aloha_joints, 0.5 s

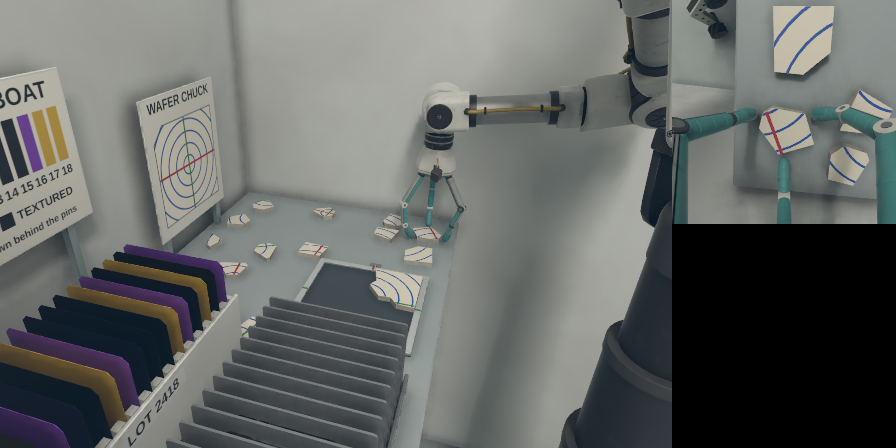R joints -50 17 43 116 41 -83 26, 25 -581 816, 0 0 -100, 59 -81 0, 72, tips 0 -42 199, 37 21 199, -37 21 199. Torso joints 539. Base. Camera 458 304 1337, -21 -86 -47, -97 23 1
[-0.867, 0.294, 0.753, 2.017, 0.718, -1.453, 0.454, 0.41, 0.000, -0.042, 0.199, 0.037, 0.021, 0.199, -0.037, 0.021, 0.199, 0.539, 0.000, 0.000, 0.000]

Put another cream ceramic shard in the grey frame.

[-0.864, 0.290, 0.748, 2.009, 0.714, -1.440, 0.448, 0.37, 0.000, -0.037, 0.199, 0.033, 0.019, 0.199, -0.033, 0.018, 0.199, 0.539, 0.000, 0.000, 0.000]
